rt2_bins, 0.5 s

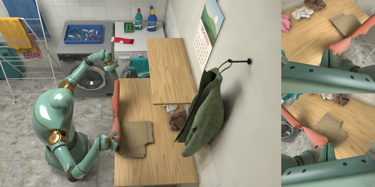R 556 -309 1135, 39 46 -80, 77 -64 0, 2. L 558 253 1137, 40 -45 -80, -75 -66 0, 3. Base. Camera 636 -916 2450, 7 60 -80, 100 -7 3

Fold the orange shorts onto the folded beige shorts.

0 149 132 86 116 138 133 252 149 132 85 141 138 121 252 128 128 128
